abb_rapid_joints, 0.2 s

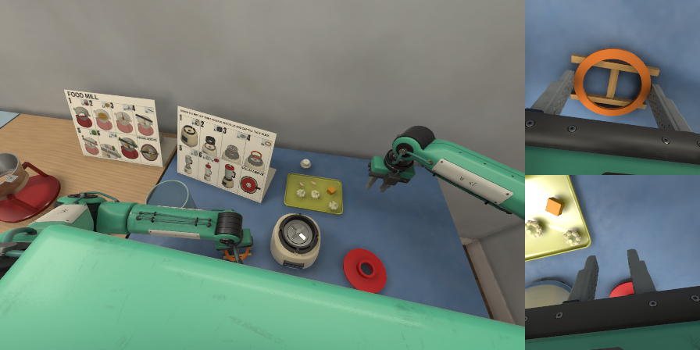R joints 65 52 -80 102 -107 83 -128, 564 -289 981, 0 0 -100, -4 -100 0, 36. L joints 33 43 -86 122 36 -83 100, 313 147 819, 1 0 -100, -32 95 0, 90. Torso joints 788. Base. Head 12 54. Camera 126 14 1568, 57 12 -82, 20 -98 0
T_ROB_R: MoveAbsJ [64.7,52.4,-79.9,102.0,-107.0,83.3,-128.2], vmax, fine, tool0;
T_ROB_R: g_MoveTo 36.2;
T_ROB_L: MoveAbsJ [33.3,42.6,-86.0,121.6,35.8,-82.9,99.7], vmax, fine, tool0;
T_ROB_L: g_MoveTo 89.8;
Set_torso [787.6];
Set_base [0.0,0.0,0.0];
Set_head [11.5,54.5];

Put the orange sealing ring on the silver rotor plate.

T_ROB_L: MoveAbsJ [33.9,43.0,-85.3,123.4,36.8,-84.5,99.9], vmax, fine, tool0;
T_ROB_L: g_MoveTo 86.3;
Set_base [0.0,0.1,0.0];
Set_head [11.7,54.5];
